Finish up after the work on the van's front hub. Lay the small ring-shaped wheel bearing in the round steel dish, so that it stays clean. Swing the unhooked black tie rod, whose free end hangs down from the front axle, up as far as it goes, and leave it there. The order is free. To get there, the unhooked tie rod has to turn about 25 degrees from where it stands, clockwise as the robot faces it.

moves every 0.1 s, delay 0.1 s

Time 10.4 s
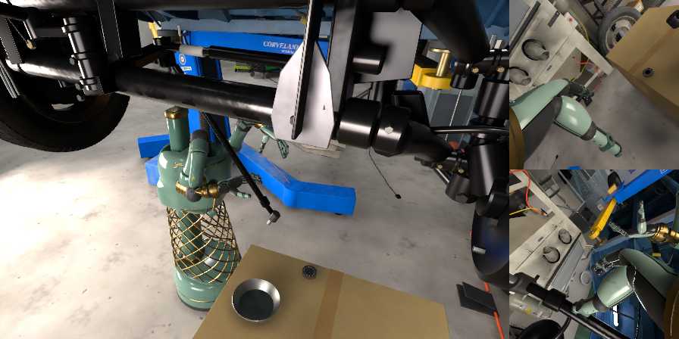C530 R502625443585489448549477584060t513503605i518576606m503576605e452602490 L520621501500600500408500539081t513510603i518411604m503411605e491610555

R510496481
R513496487
R512497491
R509498494
R506499496
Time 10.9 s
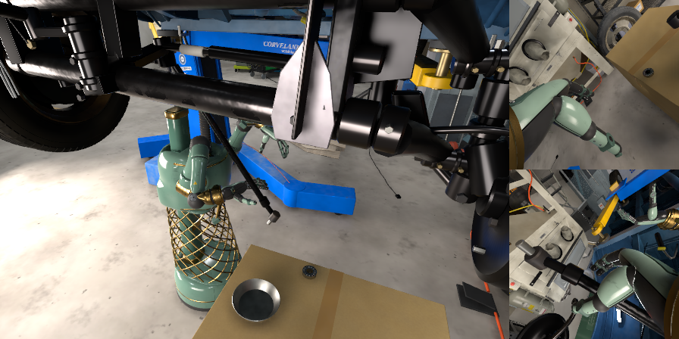C530 R508623433584489448549477584060t513503605i518576606m503576605e454604482 L521621501500600500408500539081t513510603i518411604m503411605e491610555

R503500499
hold
hold
Rt500502500i500498500m500496500
Rt500503500i500497500m500495500 L499501502
Rm500495500
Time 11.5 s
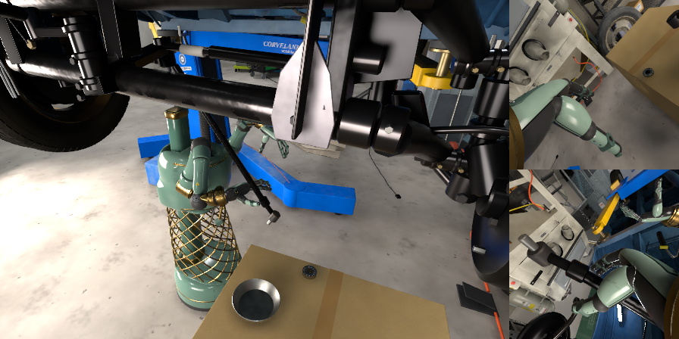C530 R509623431584489447549477584059t513503605i518576606m503575605e455605481 L521621501500600500408500539081t513510603i518411604m503411605e491610555

Rt500503500i500497500m500495500
Rt500503500i500497500m500495500
Rt500503500i500497500m500495500
Rt500503500i500497500m500495500
Rt500503500i500497500m500495500
